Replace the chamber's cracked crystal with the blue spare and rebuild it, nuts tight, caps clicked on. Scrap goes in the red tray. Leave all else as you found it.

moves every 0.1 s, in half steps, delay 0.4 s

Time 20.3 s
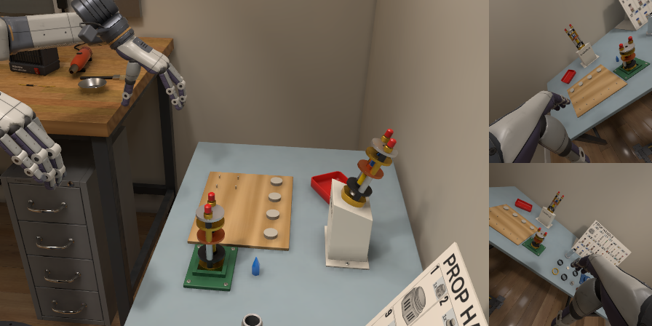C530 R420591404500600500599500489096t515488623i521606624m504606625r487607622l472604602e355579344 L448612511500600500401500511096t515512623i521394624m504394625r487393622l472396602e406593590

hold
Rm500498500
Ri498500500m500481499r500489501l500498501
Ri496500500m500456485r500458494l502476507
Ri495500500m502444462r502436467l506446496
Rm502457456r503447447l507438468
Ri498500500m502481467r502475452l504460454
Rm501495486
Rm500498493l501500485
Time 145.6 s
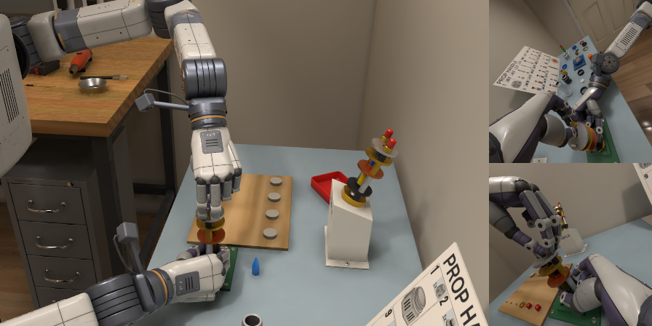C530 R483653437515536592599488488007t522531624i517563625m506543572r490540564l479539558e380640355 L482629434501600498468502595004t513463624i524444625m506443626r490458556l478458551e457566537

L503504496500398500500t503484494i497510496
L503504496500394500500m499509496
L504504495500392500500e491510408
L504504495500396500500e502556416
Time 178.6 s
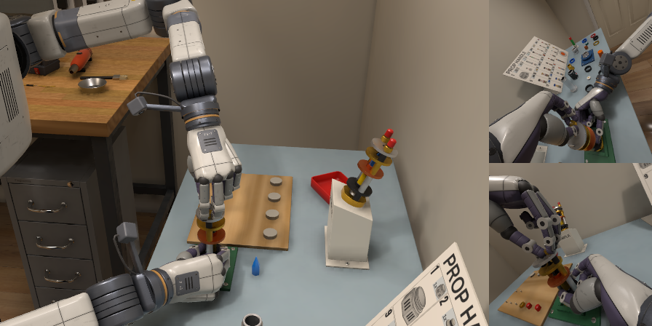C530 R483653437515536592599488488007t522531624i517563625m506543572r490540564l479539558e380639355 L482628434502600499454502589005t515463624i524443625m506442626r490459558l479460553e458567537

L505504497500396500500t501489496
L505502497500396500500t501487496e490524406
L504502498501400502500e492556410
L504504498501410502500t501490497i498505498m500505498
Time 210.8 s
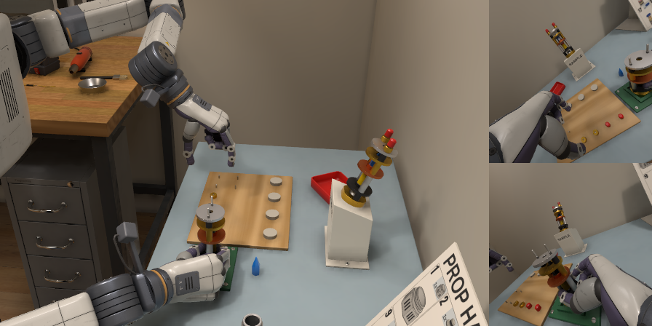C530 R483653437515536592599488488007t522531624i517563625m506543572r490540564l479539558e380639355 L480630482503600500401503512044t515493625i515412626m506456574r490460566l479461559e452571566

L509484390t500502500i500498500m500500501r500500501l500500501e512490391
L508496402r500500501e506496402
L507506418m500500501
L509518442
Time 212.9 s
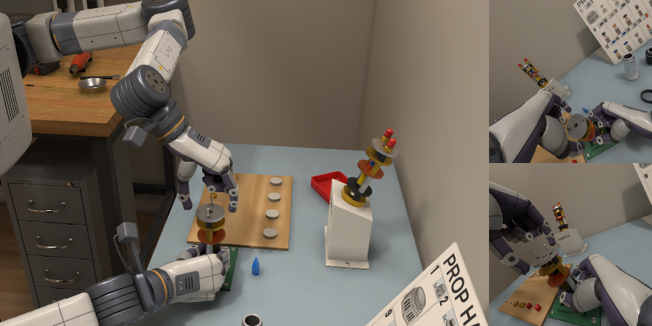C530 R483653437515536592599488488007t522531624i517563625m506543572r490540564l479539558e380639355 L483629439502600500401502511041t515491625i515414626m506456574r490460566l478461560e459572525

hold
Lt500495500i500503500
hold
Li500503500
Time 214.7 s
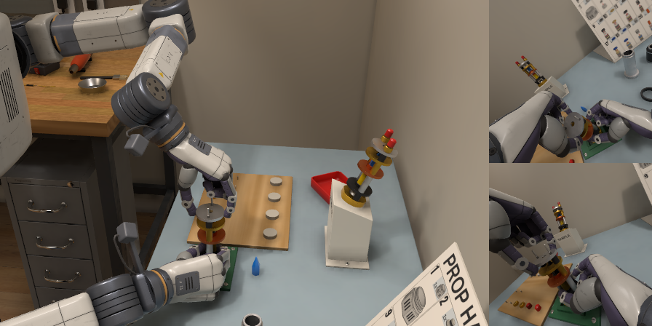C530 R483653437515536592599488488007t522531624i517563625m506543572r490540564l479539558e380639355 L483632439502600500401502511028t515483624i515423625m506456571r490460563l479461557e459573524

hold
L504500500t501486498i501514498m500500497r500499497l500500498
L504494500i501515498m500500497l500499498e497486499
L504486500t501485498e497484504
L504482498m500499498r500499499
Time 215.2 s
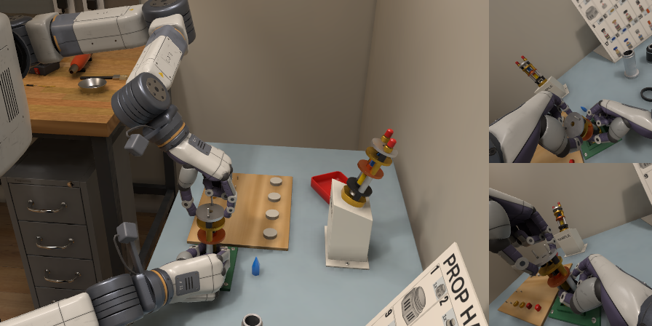C530 R483653437515536592599488488007t522531624i517563625m506543572r490540564l479539558e380639355 L483632439502600500401502511028t515483624i515423625m506456567r490460559l479460554e459573524

L504482498l500499499
L504482498r499499499
L504480500
L504480500
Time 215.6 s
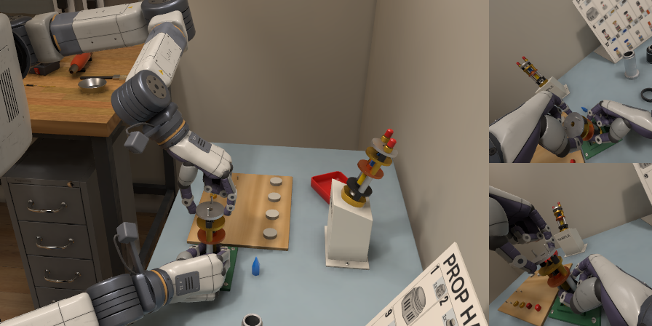C530 R483653437515536592599488488007t522531624i517563625m506543572r490540564l479539558e380639355 L483629439502600500401502511028t515483624i515423625m506456564r490459557l479459552e458571525

L504480500r500498499
L504480498
L505478502
L509478509
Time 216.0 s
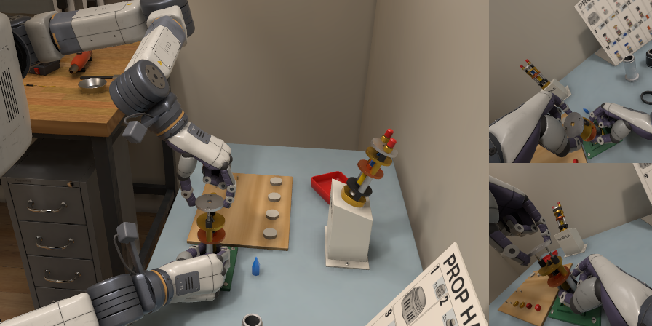C530 R483653437515536592599488488007t522531624i517563625m506543572r490540564l479539558e380639355 L483625439502600500401502511028t515483624i515423625m506455563r490458556l478459551e458569525

L518480522
L526484538
L537492555e499494556
L545502571e498498571
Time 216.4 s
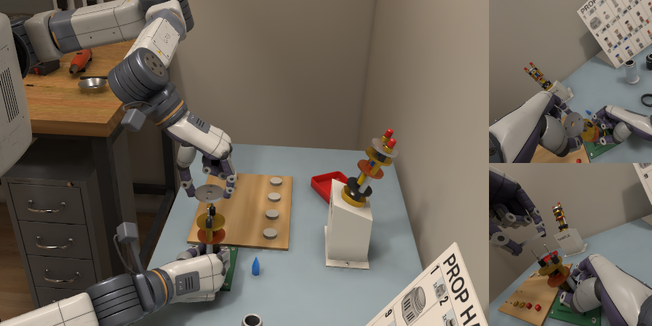C530 R483653437515536592599488488007t522531624i517563625m506543572r490540564l479539558e380639355 L483620439502600500401502511028t515483624i515423625m506455563r490457556l478458551e458567526

L554512585e496504581
L559524594
L560534595
L557542594
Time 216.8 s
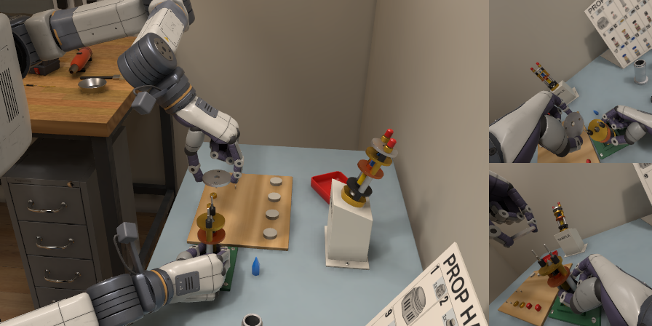C530 R483653437515536592599488488007t522531624i517563625m506543572r490540564l479539558e380639355 L488617448502600500401502511028t515483624i515423625m506455563r490457556l478458551e458566536

L557546590
L557554590e483528572
L553564583e483532563
L549572578e484538553
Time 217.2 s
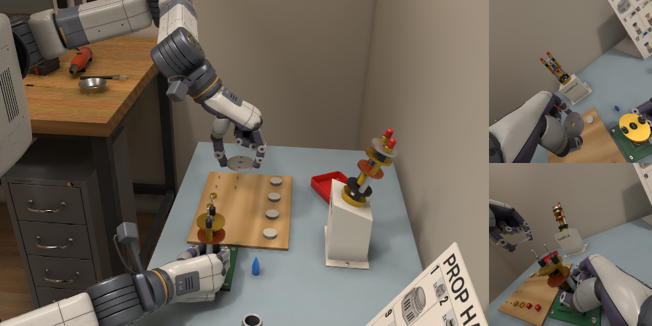C530 R483653437515536592599488488007t522531624i517563625m506543572r490540564l479539558e380639355 L498622466502600500401502511028t515483624i515423625m506455563r490457556l478458551e456570553

L542578566e486540543
L535580552e491538527
L523576531t500486497e495534516
L513568516e500532504
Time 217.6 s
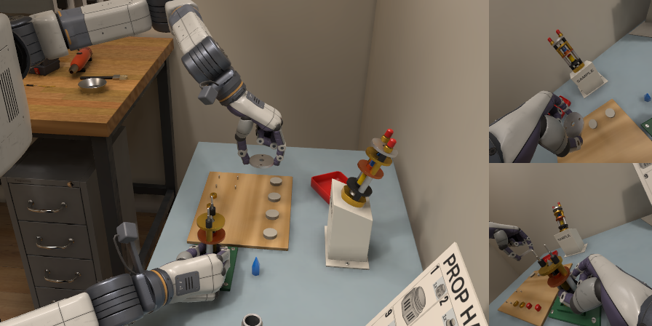C530 R483653437515536592599488488007t522531624i517563625m506543572r490540564l479539558e380639355 L508633484502600500401502511028t515483624i515423625m506455563r490457556l478458551e453577566

L508556507e499526503
L505546502e501520497
L504536498
L504522498
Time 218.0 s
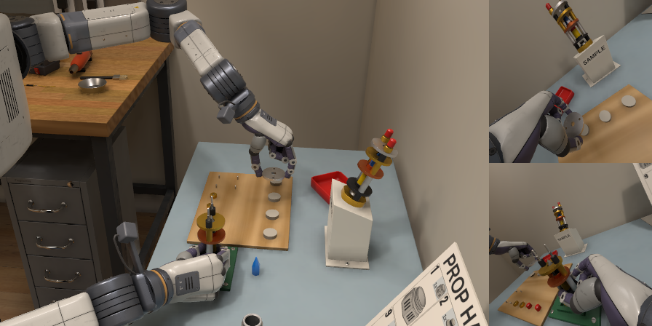C530 R483653437515536592599488488007t522531624i517563625m506543572r490540564l479539558e380638355 L514648493502600500401502511028t515483624i515423625m506455563r490457556l478458551e452584569

L504514498
L504510500
hold
hold
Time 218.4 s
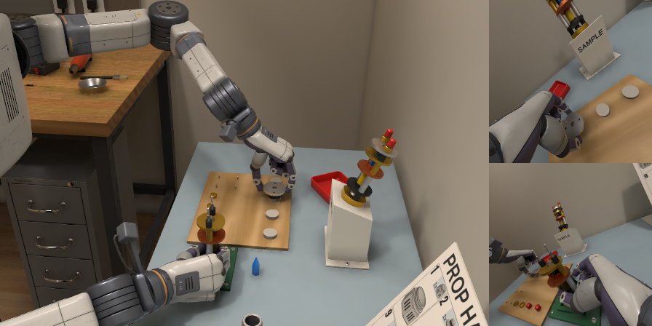C530 R483653437515536592599488488007t522531624i517563625m506543572r490540564l479539558e380639355 L514655494502600500401502511028t514483624i515423625m506455563r490457556l478458551e452587569

hold
hold
L503504496
L502508495
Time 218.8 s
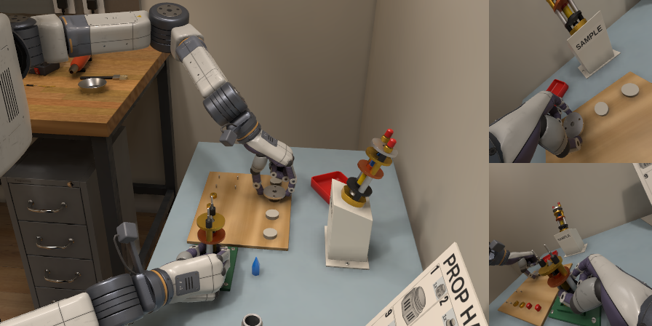C530 R483653437515536592599488488007t522531624i517563625m506543572r490540564l479539558e380639355 L514657494502600500401502511028t514483624i515423625m506455563r490457556l478458551e452588569

L502512495
L504510498
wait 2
L502504499t501489499i502511499
Lt500496500i500504500
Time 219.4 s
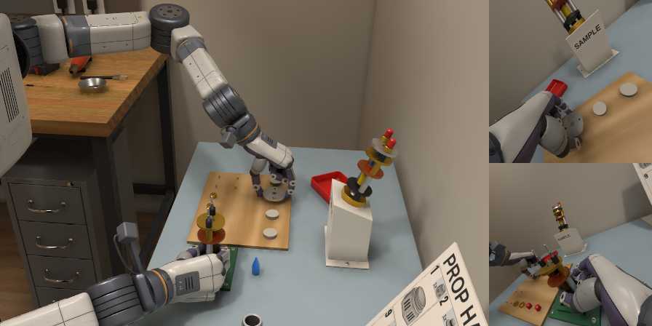C530 R483653437515536592599488488007t522531624i517563625m506543572r490540564l479539558e380639355 L514658493502600500401502511028t514483624i515423625m506455563r490457556l478458551e452589568

Lt500501500i500499500
Lt500503500i499497500
Lt500505500i500495500
Lt500509500i500492500m500501505r500502504l500501504
Lt500506500i500494500m500502507l500501503
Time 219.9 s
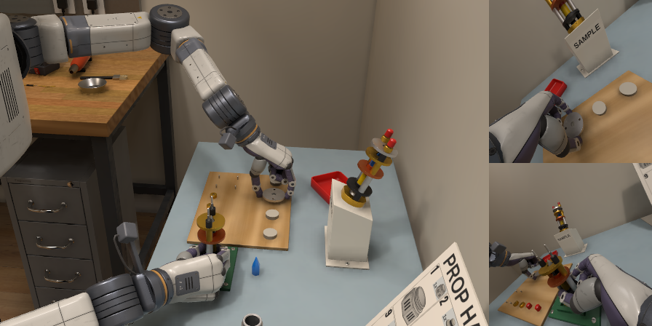C530 R483653437515536592599488488007t522531624i517563625m506543572r490540564l479539558e380639355 L514658493502600500401502511029t514483624i515422626m506455563r490457556l478458551e452589568

Lt501504500m500501509r500502507l501502506
L504502500i500500499m500500506l500500503
L504496500t501500500m500499504r500500504l500500503
L504488500t500493500i500504500m500500503r500501504l501501503
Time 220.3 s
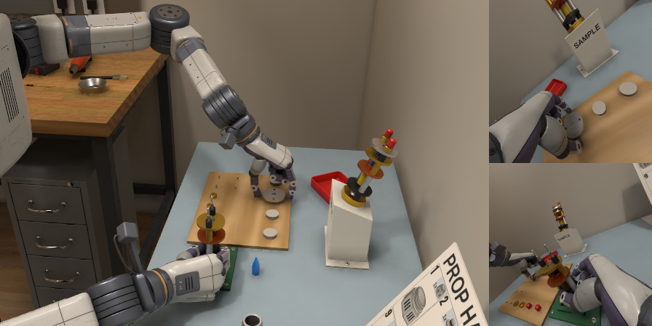C530 R483653437515536592599488488007t522531624i517563625m506543572r490540564l479539558e380639355 L514658493502600500401502511040t514491624i515415626m506456567r490458559l478459553e452589568

L504474498t500487500i500513500m500500502l501501503
L503464496
L501450493t500490500i500512500
L495440485t500492500i500510500e498466501
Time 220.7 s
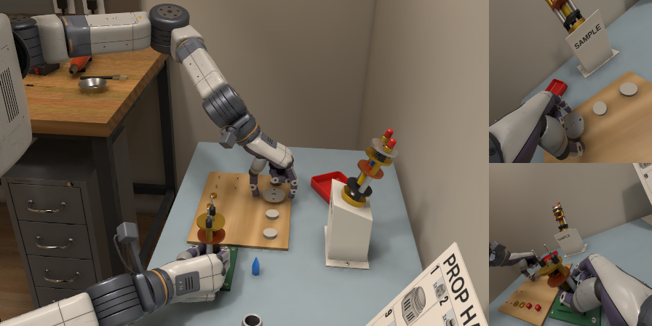C530 R483653437515536592599488488007t522531624i517563625m506543572r490540564l479539558e380639355 L514657493502600500401502511040t515491624i515415625m506456573r490459564l478460557e452589569

L485426470t500492500i500505500e504458487
L473422451t500498500i500505500e508456476
L464422433t500497500e512456462
L457432421i500504499e515460450
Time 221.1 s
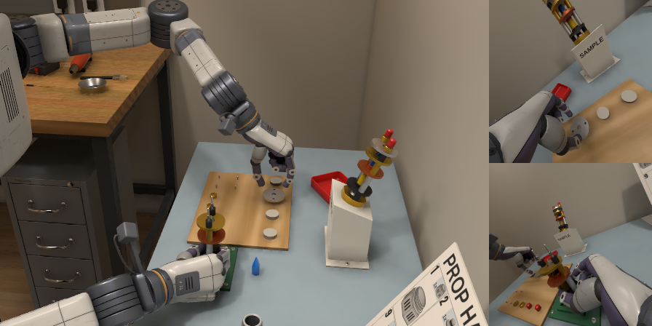C530 R483653437515536592599488488007t522531624i517563625m506543572r490540564l479539558e380639355 L513647492502600500401502511019t515477624i515430625m506457574r490460566l479461559e452584569

L450438411t500493498i501508498m500500498r500499498l500500498e517462440
L447446406t500498500i500503500m499500500r500499500l501500500e517464431
L446456402t501494499i501506499m500500498r500500499l500500499e515466423
L446464402t500502501i499496501m500500501r500500501l500500501e512470418
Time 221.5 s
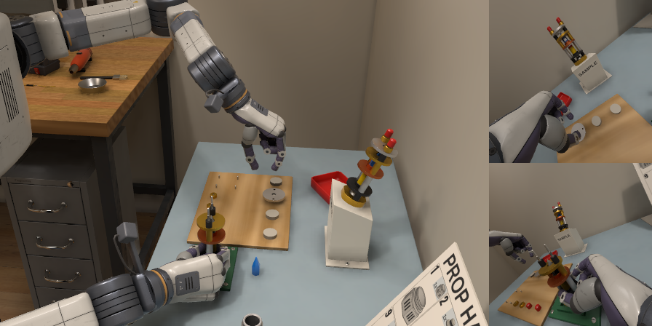C530 R483653437515536592599488488007t522531624i517563625m506543572r490540564l479539558e380639355 L506632481502600500401502511012t515473624i515435625m506457574r490460566l479461559e454575562

L447476406e509478417
L450486411i499495501r500500501e507486420
L460500426e503492431
L469510439
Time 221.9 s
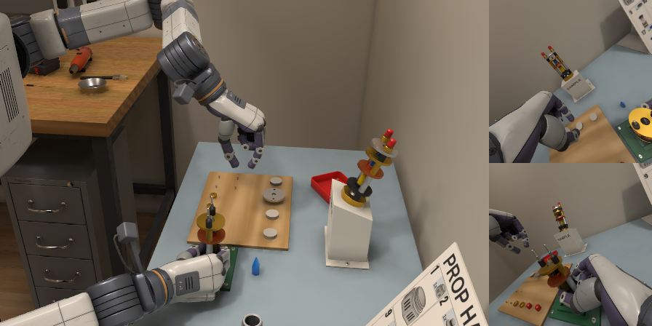C530 R483653437515536592599488488007t522531624i517563625m506543572r490540564l479539558e380639355 L494622462502600500401502511005t515468624i516440624m506457573r490460565l479461559e457569547

L480522461
L490532476
L500538491
L503540496
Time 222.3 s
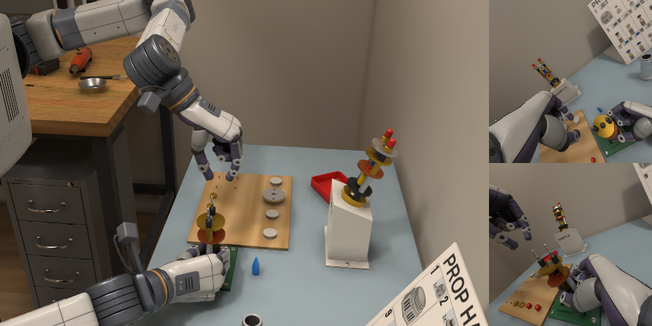C530 R483653437515536592599488488007t522531624i517563625m506543572r490540564l479539558e380639355 L485620446502600500401502511010t515471624i515435625m506457574r490460566l478461559e458567533

L504532498
L504522498
L504512500
L504508500
